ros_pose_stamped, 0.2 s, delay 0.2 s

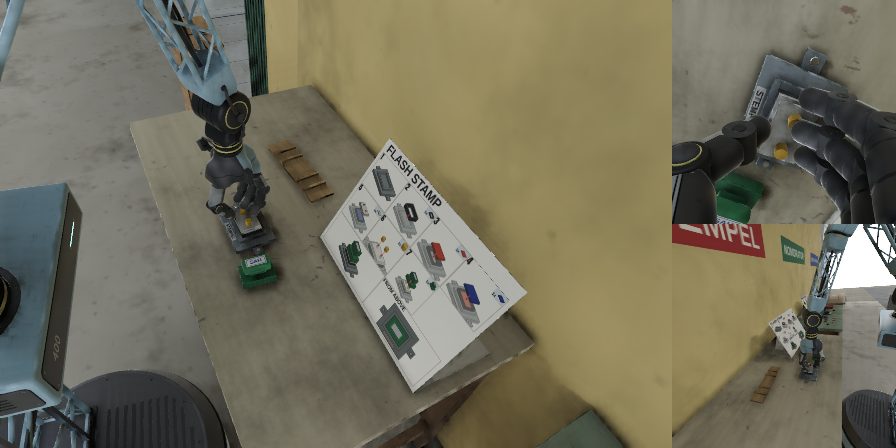R 452 324 872, 2 1 -100, 85 52 2, 17, tips 0 -24 176, 30 21 178, 0 17 175, -30 21 178. Base. Camera 423 -394 1616, 24 62 -75, 96 -28 8
pose: {position: {x: 0.4520, y: 0.3244, z: 0.8716}, orientation: {x: 0.490, y: 0.872, z: 0.009, w: 0.005}}
gripper: {position: 0.0171}
thumb: {thumb_x: 0.0000, thumb_y: -0.0238, thumb_z: 0.1758}
index: {index_x: 0.0303, index_y: 0.0212, index_z: 0.1776}
middle: {middle_x: 0.0000, middle_y: 0.0166, middle_z: 0.1746}
ring: {ring_x: -0.0303, ring_y: 0.0214, ring_z: 0.1778}
base: {forward: 0.0000, left: 0.0000, turn_left: 0.000}

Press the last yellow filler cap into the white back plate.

pose: {position: {x: 0.4517, y: 0.3235, z: 0.8806}, orientation: {x: 0.490, y: 0.871, z: 0.001, w: 0.000}}
gripper: {position: 0.0291}
thumb: {thumb_x: 0.0000, thumb_y: -0.0239, thumb_z: 0.1757}
index: {index_x: 0.0303, index_y: 0.0211, index_z: 0.1776}
middle: {middle_x: 0.0000, middle_y: 0.0293, middle_z: 0.1823}
ring: {ring_x: -0.0303, ring_y: 0.0218, ring_z: 0.1778}
